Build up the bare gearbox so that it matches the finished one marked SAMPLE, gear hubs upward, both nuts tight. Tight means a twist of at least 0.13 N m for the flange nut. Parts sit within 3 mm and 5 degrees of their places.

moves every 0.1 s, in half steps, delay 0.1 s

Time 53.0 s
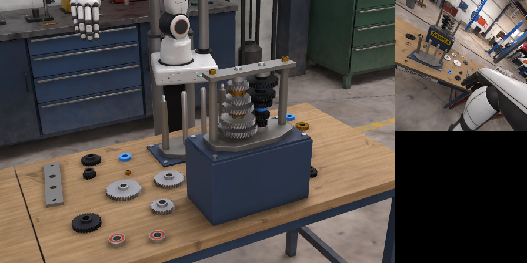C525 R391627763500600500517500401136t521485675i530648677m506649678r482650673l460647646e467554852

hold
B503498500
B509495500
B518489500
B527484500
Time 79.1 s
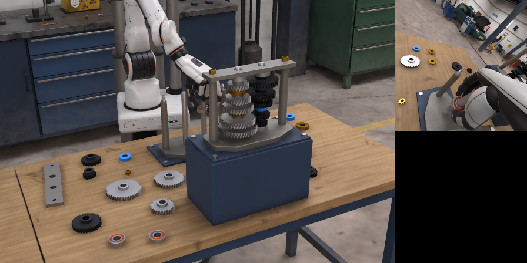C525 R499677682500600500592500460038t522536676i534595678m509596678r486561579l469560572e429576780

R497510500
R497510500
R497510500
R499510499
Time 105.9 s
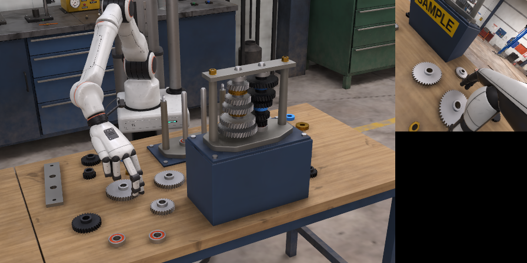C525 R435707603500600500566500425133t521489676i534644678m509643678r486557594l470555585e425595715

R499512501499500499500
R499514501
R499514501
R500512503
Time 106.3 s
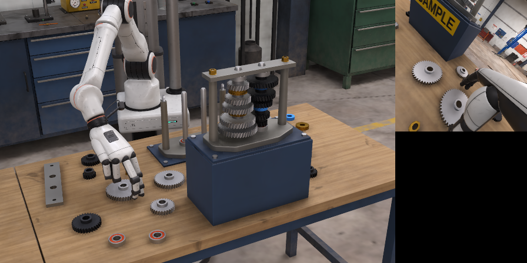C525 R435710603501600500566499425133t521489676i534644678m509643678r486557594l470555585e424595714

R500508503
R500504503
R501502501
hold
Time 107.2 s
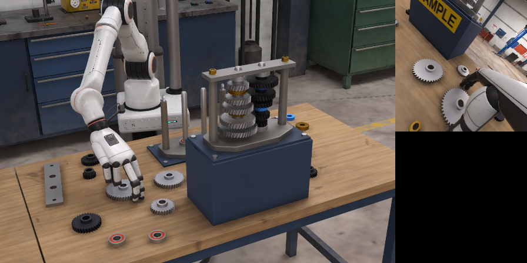C525 R435712603501600500566499425124t522493677i534639678m509640678r486557594l470555585e424596713

Rt500511500i500489500m500487501
Rt500511500i500489500m500489500
Rt500508500i500499500m500499499r500500499l501500499
Rt501522501i499495501m500493499r500500496l501501497
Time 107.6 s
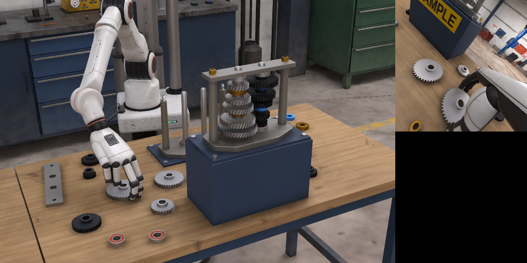C525 R435712603501600500566499425102t522503676i534626678m509627678r486557594l470555585e424596713

Rt501537499i499488501m499486498l501501496
Rt502538498i499485500m499484498r500500496l501501496
Rt502539497i499481500m500480498r500500496l501501496
Rr500500496
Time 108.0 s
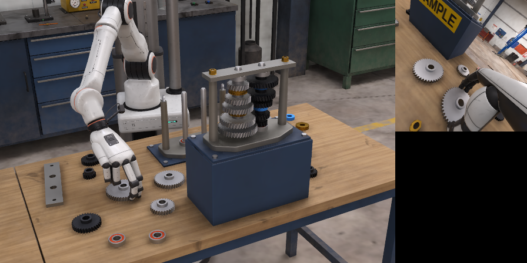C525 R435712603501600500566499425100t522506677i534627679m509628678r486557589l471556580e424596713

Rr500501496l500500497
Rr500501496l500500497
hold
Rr499501496l500501497
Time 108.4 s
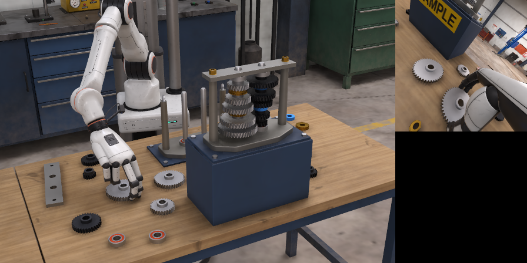C525 R435712603501600500566499425100t522506677i534627679m509627678r486558584l470557576e424596713

hold
hold
R500484503i498483500r500502498l500501499
R500468503
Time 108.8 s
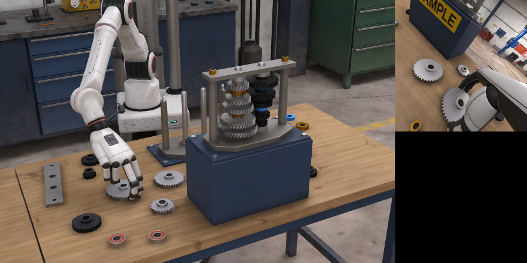C525 R435712603501600500566500425100t522506677i534627679m509627678r486558581l470558573e424596713

R500444500
R500424500t501539496r499502499l500501499
R500404500
R500398503
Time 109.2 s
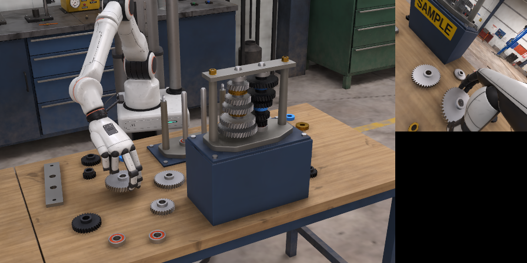C525 R435701603501600500566499425100t522506677i533627679m509627678r486561579l469560572e425593716

R500396503
R501400501
R501398499
R500400500
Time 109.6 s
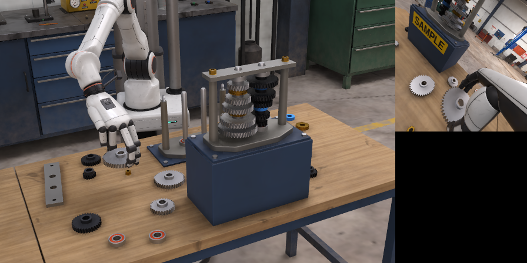C525 R435680603501600500566499425100t521506677i533627679m509628678r485561579l468560572e426589723

R499400501500498500500
R500400503500496500500
R506404511500492500500
R514410520500490500500
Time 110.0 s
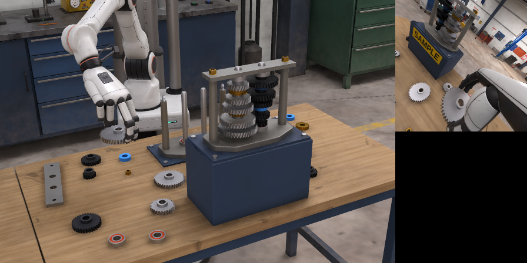C525 R435660603501600499568499427100t521506677i533627679m509628678r485561579l468560572e427587726

R528426541500490500500
R541444560500488500500
R548468572501486501500
R549482575503486500500
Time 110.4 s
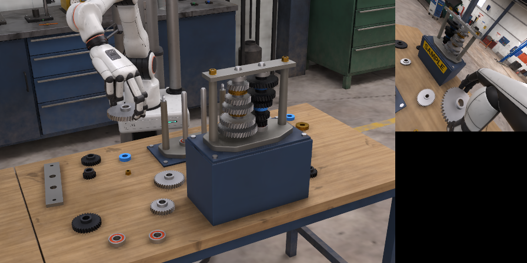C525 R442647613500600499574499433100t521506677i533627679m509628678r485561579l468560572e429583733

R549492578501486499500
R549494578501486499500
R552494580503486500500
R550492579503484500500
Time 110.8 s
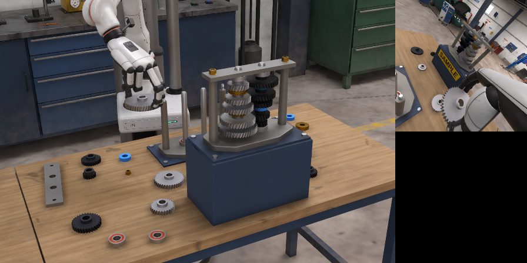C525 R453647629500600499581499441100t521506677i534627679m509628678r485561579l468560572e432578748

R550494579503484500500
R549494578501486499500
R547494576501486499500
R549492578503486500500
